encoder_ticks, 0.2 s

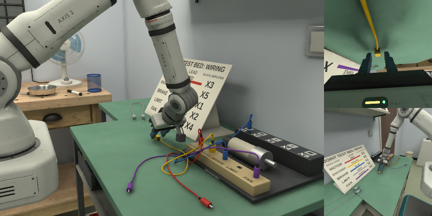R joints 1 47 113 68 49 26, 532 149 25, -3 70 -71, -100 -5 0, 31. Torso joints 543. Base. Camera 124 -710 372, 43 87 -26, 90 -44 1
2060,2582,3337,2826,2609,2346,31,543,0,0,2048

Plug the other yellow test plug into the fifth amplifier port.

2058,2595,3334,2838,2604,2333,31,543,0,0,2048
